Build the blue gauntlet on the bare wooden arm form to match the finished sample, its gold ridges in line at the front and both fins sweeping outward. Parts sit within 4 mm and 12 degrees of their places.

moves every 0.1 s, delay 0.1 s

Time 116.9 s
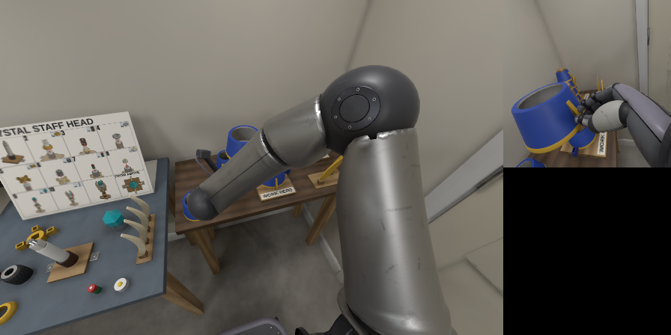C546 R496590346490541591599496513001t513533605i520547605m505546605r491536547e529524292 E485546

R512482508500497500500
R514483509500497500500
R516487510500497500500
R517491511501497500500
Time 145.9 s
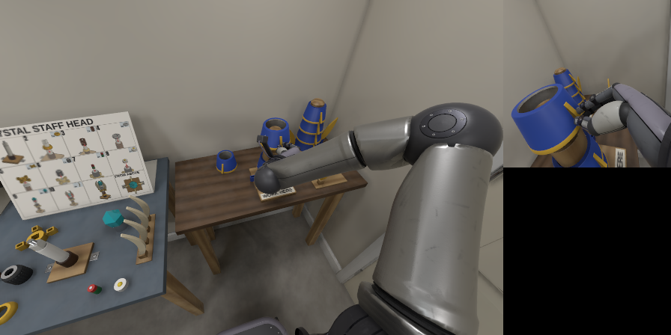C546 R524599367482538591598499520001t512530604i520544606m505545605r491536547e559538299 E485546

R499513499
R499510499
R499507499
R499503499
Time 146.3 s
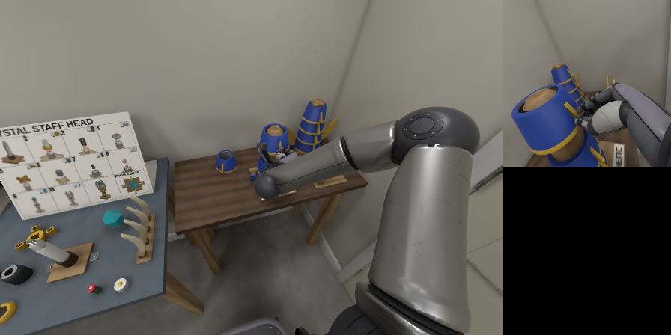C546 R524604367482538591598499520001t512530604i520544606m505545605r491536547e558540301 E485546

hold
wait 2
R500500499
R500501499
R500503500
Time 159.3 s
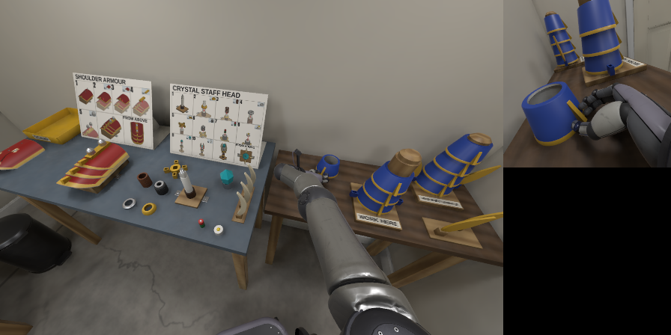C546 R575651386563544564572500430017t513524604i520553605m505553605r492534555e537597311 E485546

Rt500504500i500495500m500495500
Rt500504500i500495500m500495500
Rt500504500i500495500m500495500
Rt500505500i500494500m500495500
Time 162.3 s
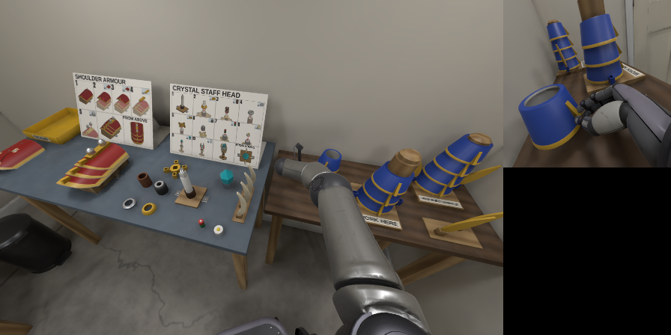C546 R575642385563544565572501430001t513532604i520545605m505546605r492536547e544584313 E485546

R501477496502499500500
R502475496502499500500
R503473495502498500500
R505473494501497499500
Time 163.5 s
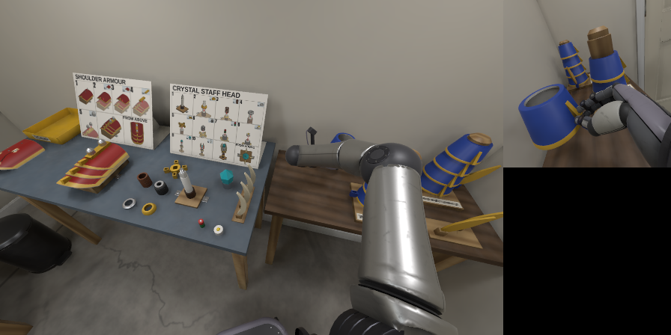C546 R580617379555542572579502438001t513532604i520545605m505546605r492536547e563558306 E485546

R507474490501496500500
R507474490500497500500
R507474490500497500500
R507475489500497500500
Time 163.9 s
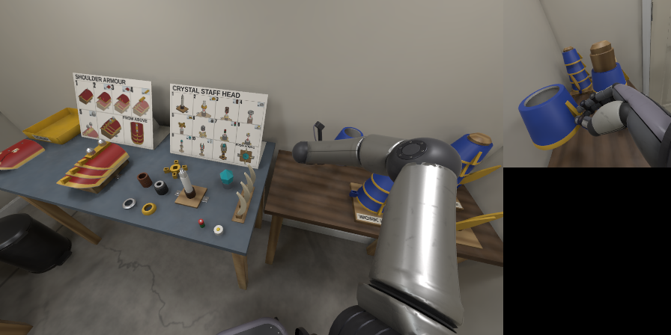C546 R582608376552541575581502442001t513532604i520545605m505546605r492536547e569552301 E485546

R508475489500496500500
R508475489
R509476489500497499500
R509476488500496499500
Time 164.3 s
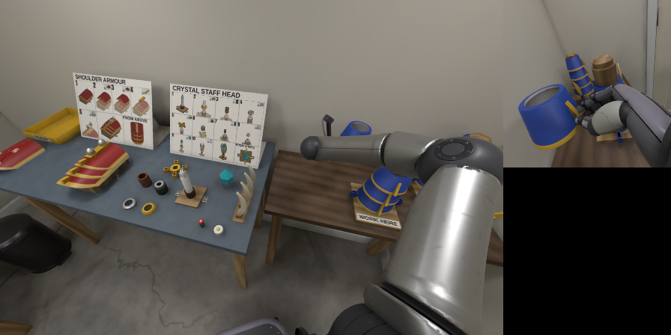C546 R585600373549542577584502446001t513532604i520545605m505546605r492536547e575548295 E485546

R510477486501496499500
R510478485501496500500t506536477i494478487r500501500
R511480485500496500500e524501474
R511480485500495500500
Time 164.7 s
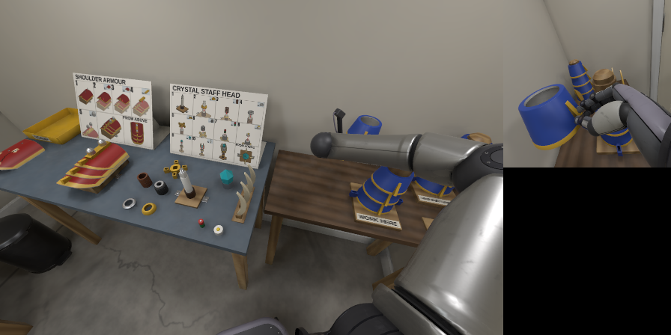C546 R588593369546541579586502449001t513532604i520545605m505546605r492536547e581546288 E485546

R512481484500495500500
R512481483500496500500
R512483483500496500500e524514472
R511485484500495499500e532547472
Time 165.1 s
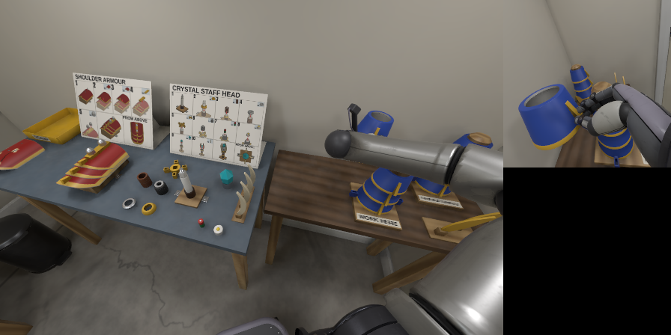C546 R593586363540542582589502455001t513531604i520545605m505545605r492536547e591549276 E485546

R511489484500495499500
R513492482501496500500
R515494480501497500500e511597481
R517495477501498500500e502576479
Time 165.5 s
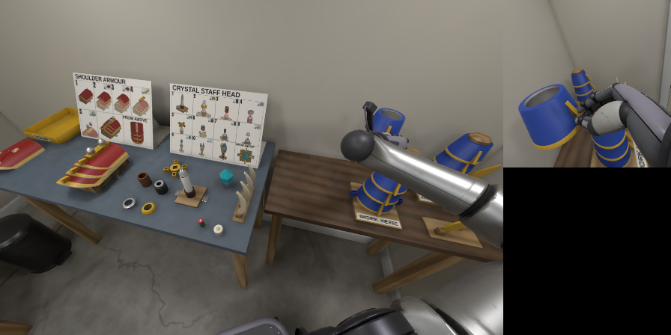C546 R597582357534542584592503461001t513531604i520545605m505545605r492536547e600578268 E485546

R518496476501498499500e499552477
R519497476500498499500
R518497477500497499500e500528474
R517497478e500521474
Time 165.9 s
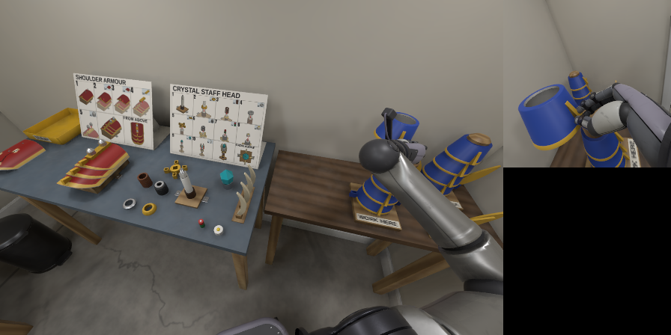C546 R603581349531542585593503464001t513532604i520545605m505545605r492536547e600595260 E485546

R516498478501498499500e500515473
R515499479501498499500e500513473
R513501482500497500500
R511503485500498500500
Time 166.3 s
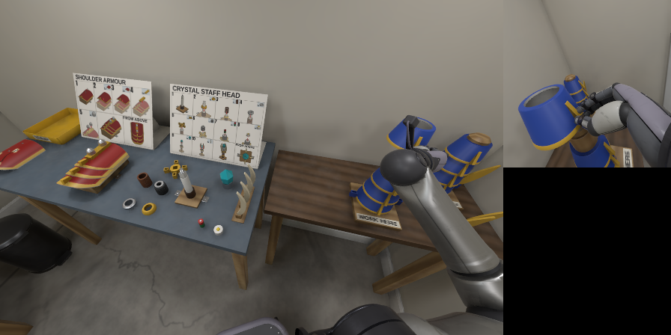C546 R609581342529541586594502467001t513532604i520545605m505545605r492536547e600600251 E485546

R508504489
R505504491
hold
R501500497
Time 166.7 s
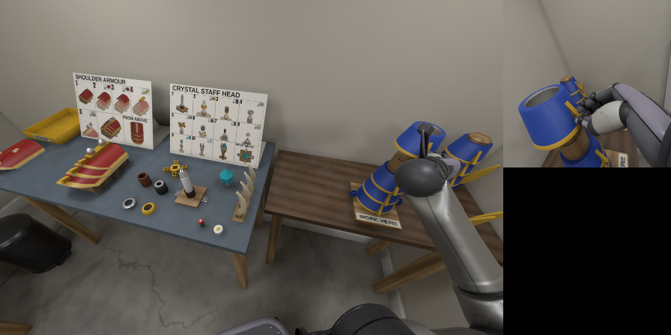C546 R612582338528541587595502469001t513532604i520545605m505545605r492536547e599603247 E485546

hold
hold
hold
R499499500500499500500
hold
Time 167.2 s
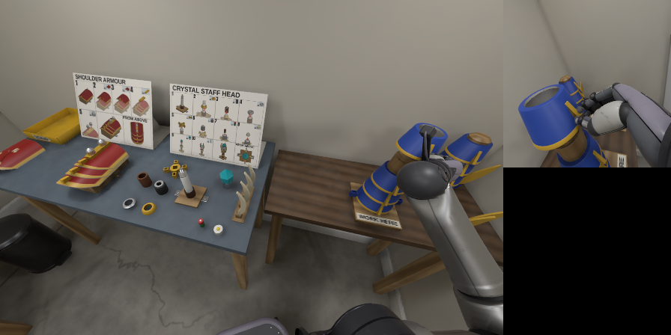C546 R612582338528541587595502469001t513532604i520545605m505545605r492536547e598604247 E485546

R498500500
R498503500
R498507500500501499500
R498511500501501499500
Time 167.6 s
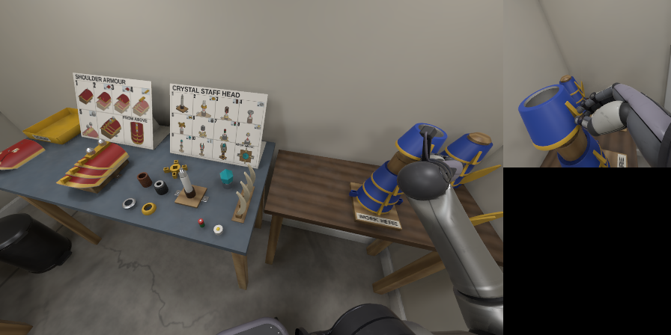C546 R612583338527541587595502469001t513532604i520545605m505545605r492536547e598604246 E485546

R498514500
R498518501501501500500
R498519501
R498520501
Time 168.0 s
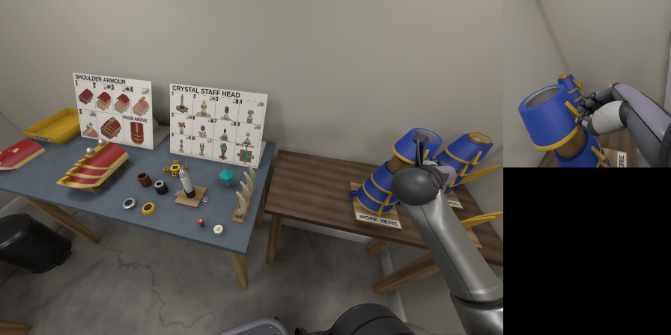C546 R612588338528540587595502468001t513532604i520545605m505545605r492536547e598606244 E485546

R499520500
R499520500500500499500
R499518500
R499516500
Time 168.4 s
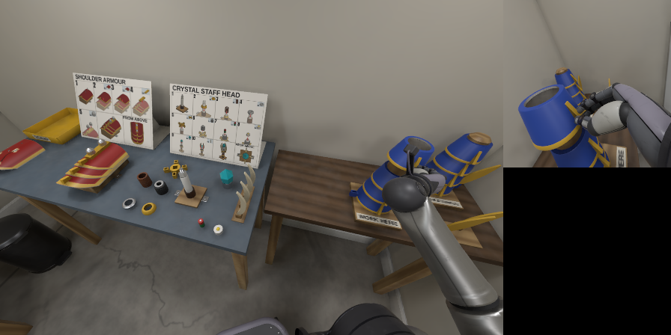C546 R612595338529540587595502468001t513532604i520545605m505545605r492536547e597607241 E485546

R499513500
R499510500
R499507500
hold
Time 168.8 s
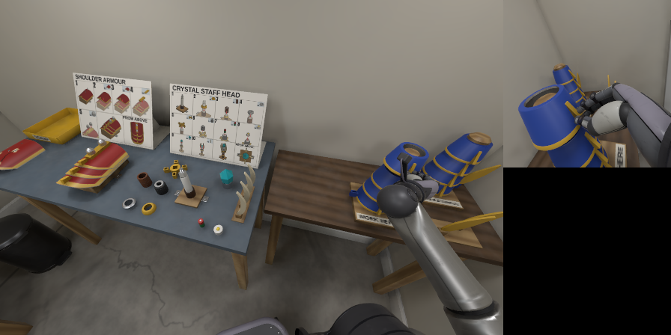C546 R612600338529540587595501468001t513532604i520545605m505545605r492536547e596608240 E485546

Ri494477487m498481488
hold
hold
hold
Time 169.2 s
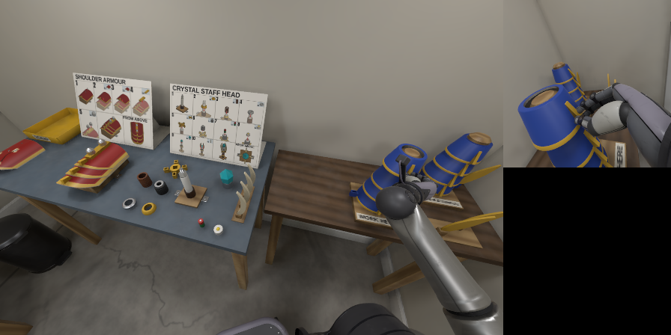C546 R612601338529540587595501468001t513531604i520545605m506545605r492536547e596608240 E485546

hold
R499499501
hold
hold
hold
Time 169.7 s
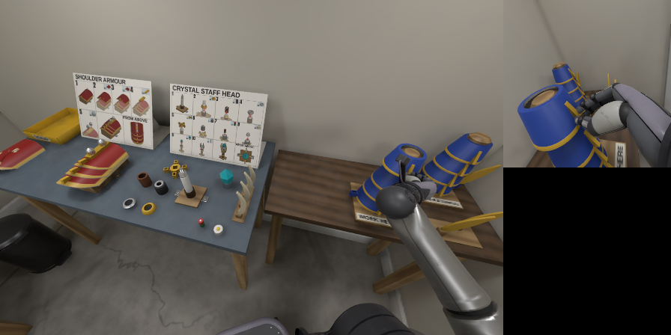C546 R612601338529540587595501468001t513531604i520545605m506545605r492536547e596608240 E485546

R499500500
R500501500500501500500
R500502500
R500503500500501499500
R499504500
R499505500
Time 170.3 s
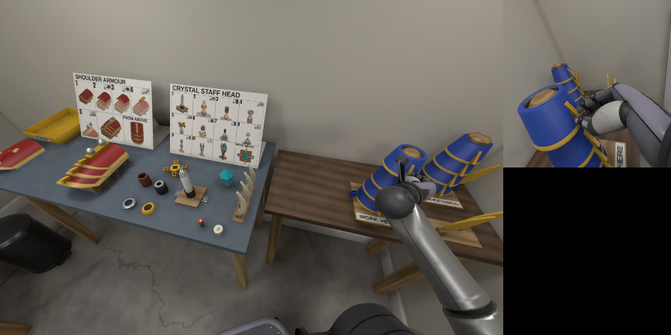C546 R612602338530540587594501467001t513531604i520545605m506545605r492536547e596608240 E485546

R499505500
R499505500
R499505500
R499505500
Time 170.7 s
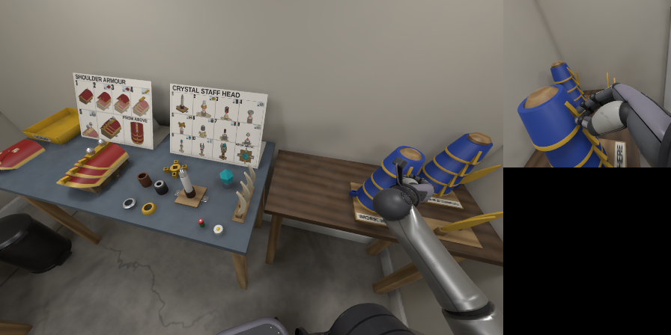C546 R612604338530540587594501467001t513531604i520545605m506545605r492536547e596608239 E485546

R499504500
R499503500500500499500
R499502500
R499502500
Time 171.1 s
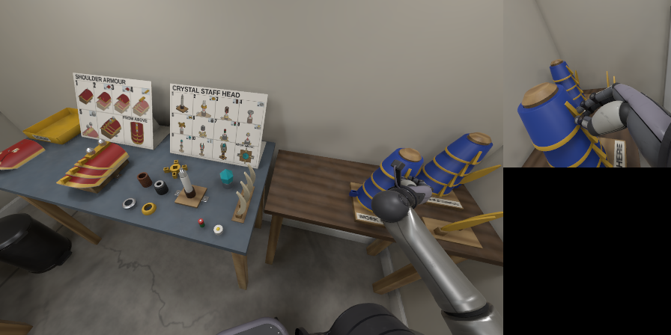C546 R612605338531540587594500467001t513531604i520545605m506545605r492536547e596608239 E485546

hold
hold
hold
Rt503520491i497488494m499490494
Rt499500500i500499500m500499500
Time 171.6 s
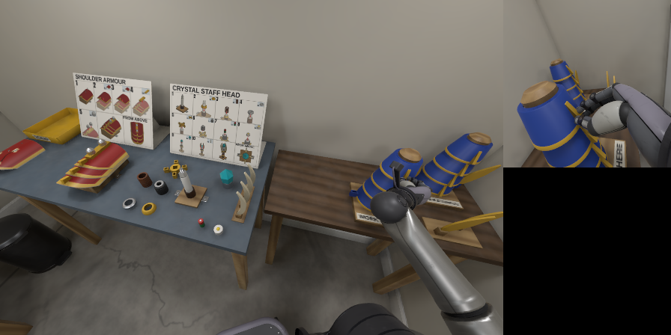C546 R612606338531539587594500467001t513531604i520545605m506545605r492536547e596608239 E485546

Rt500499500i500502500m500501500
Rt500498500i500503500m499503500
Rt500498499i500504499m500504499
Rt500493500i501509500m500508500r500499502
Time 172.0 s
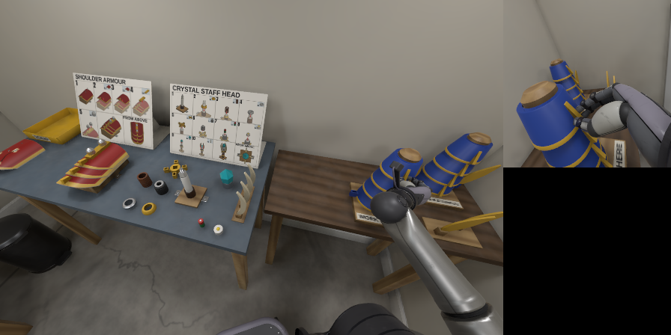C546 R612606338531539587594500467007t513528604i521547605m506548605r492536547e596608239 E485546

Rt500486500i500515500m499515500r500499504
Rt500489501m499512501r500499504
Ri499508500r500499505
Rr500499504
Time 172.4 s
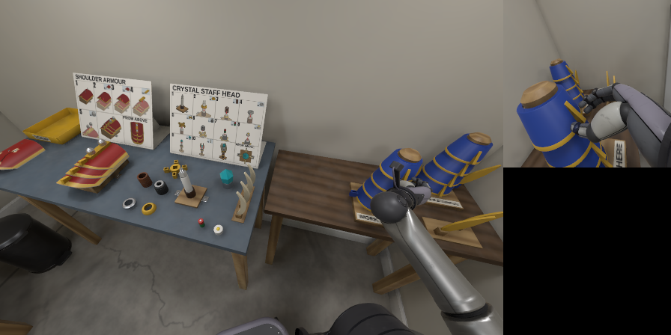C546 R612606338531539587594500467032t513517604i521561605m506561605r492535550e596608239 E485546

Rm500501500r500499504
hold
hold
Rr500500501
R498498495
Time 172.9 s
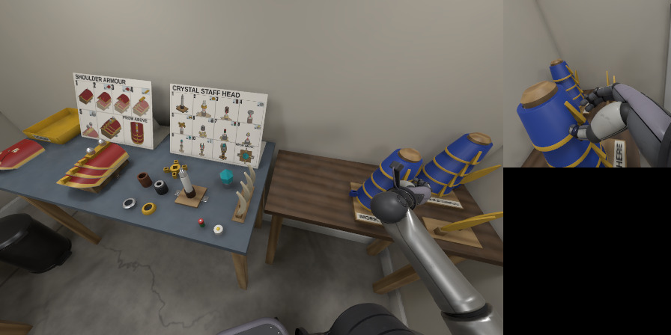C546 R612606338531539587594500467034t513515605i520562605m505563605r492534555e596608239 E485546

R495497485
R493497475
R491497469
R493497474
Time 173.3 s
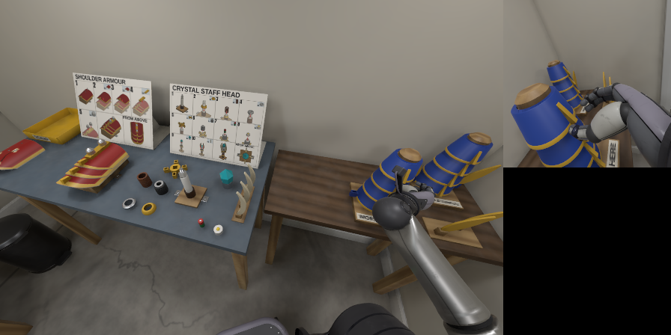C546 R610605331530539587594500467034t513515605i520562605m505563605r492534555e594610232 E485546

R495497484
hold
hold
R499500501
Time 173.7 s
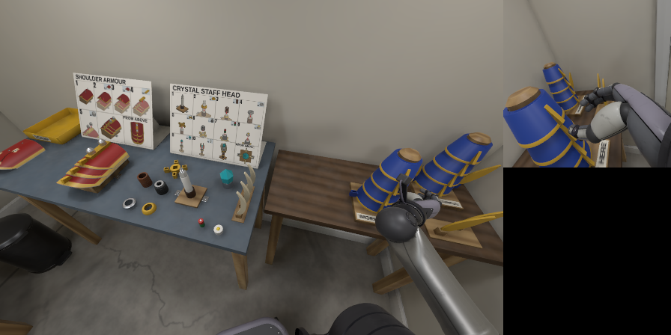C546 R609605327531539587594500467034t513515605i520562605m505563605r492534555e593610229 E485546

hold
R499498500e501495500
R499492500e501490500
R499485500e501483500
R499477500e501478501
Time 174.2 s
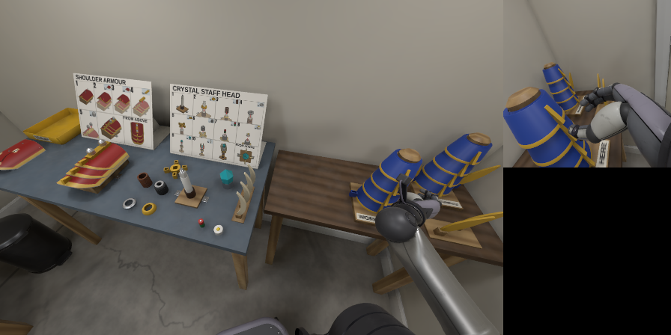C546 R609605327531539587594500467034t513515605i520562605m505563605r492534555e593609229 E485546

R499471500e501476502
R499471500e501476502
R499474501e500477502
R499476501e500477501
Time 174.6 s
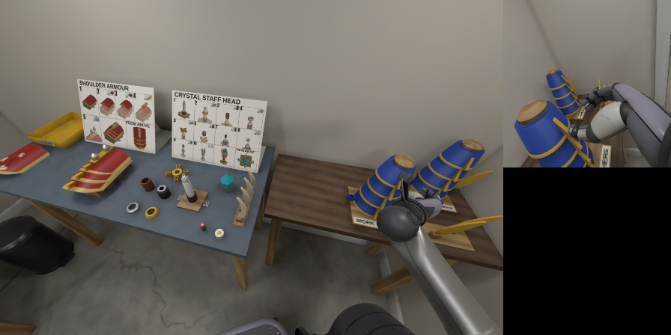C546 R609603327531539587594500467034t513515605i520562605m505563605r492534555e594608229 E485546

R499476501e500477501
R499477500e500477500
R499477500e500477500
R498478500e499477500
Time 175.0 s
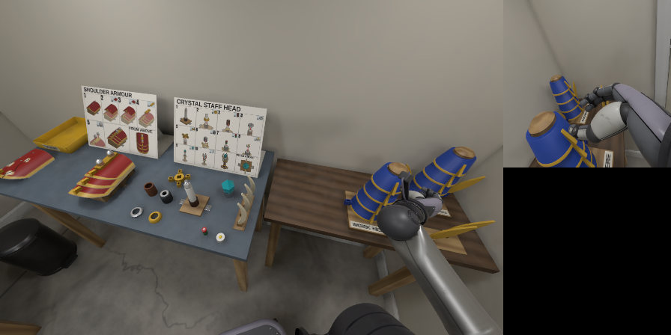C546 R610603327531539587594500467034t513515605i520562605m505563605r492534555e594608229 E485546

R498475500e499476500
R499475500e499475500
R499477500e499475499
R499484500e499479498
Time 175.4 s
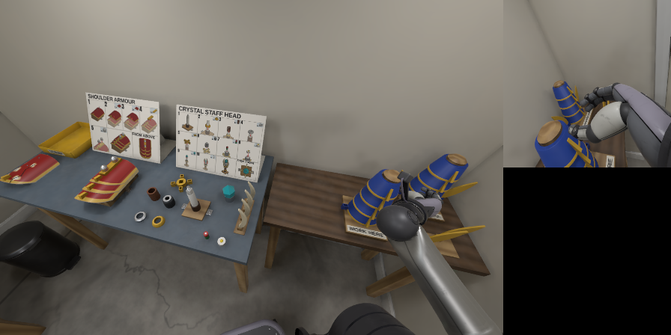C546 R609603327531539587594500467034t513515605i520562605m505563605r492534555e594609229 E485546

hold
hold
hold
hold
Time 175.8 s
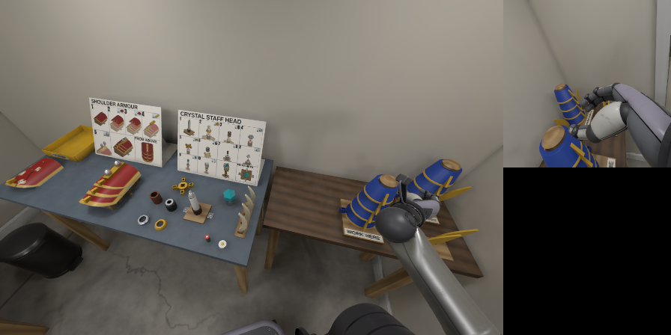C546 R609605327531539587594500467034t513515605i520562605m505563605r492534555e593610229 E485546

hold
hold
B498495500
B493485500
B487473500
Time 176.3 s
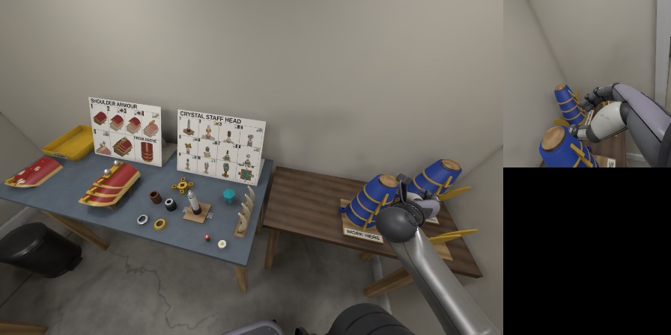C546 R610604327531539587594499467034t513515605i520562605m505563605r492534555e595610228 E485546

B482462500
B478453500
B475447500
B473444500
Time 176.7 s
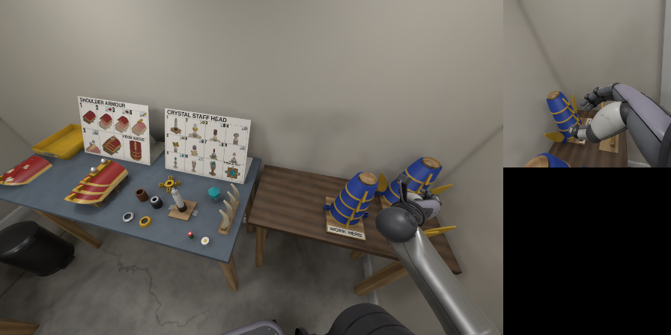C546 R610605327531539587594500467034t513515605i520562605m505563605r492534555e594610228 E485546

B472443500
B474445500
B476450500
B480458500
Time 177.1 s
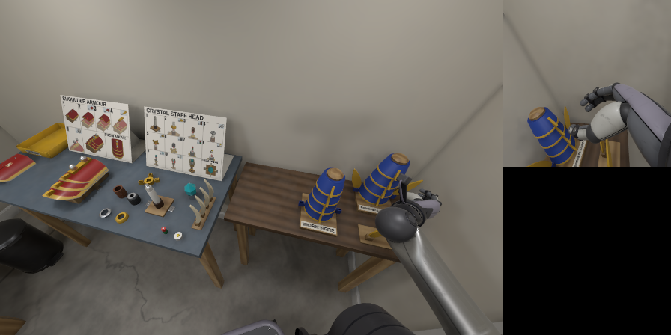C546 R609605327531539587594500467034t513515605i520562605m505563605r492534555e592610229 E485546

B485468500
B491479500
B496491500
hold
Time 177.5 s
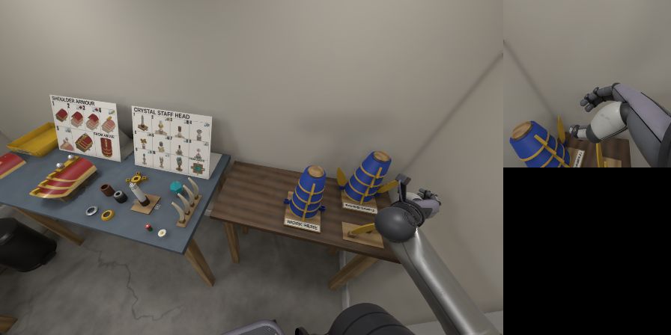C546 R608605327530539587594500467034t513515605i520562605m505563605r492534555e592610229 E485546

hold
hold
hold
hold
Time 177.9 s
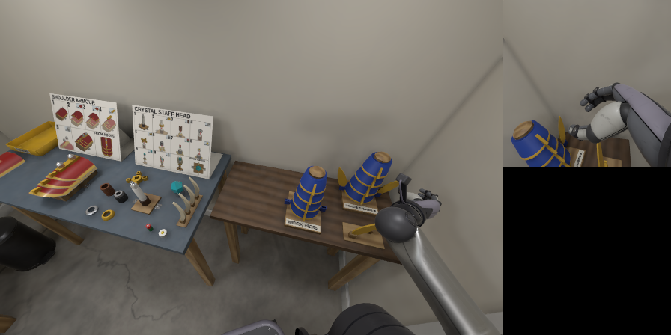C546 R609605327531539587594500467034t513515605i520562605m505563605r492534555e593610229 E485546

hold
hold
R498499501499502502500
R498499501497505505500
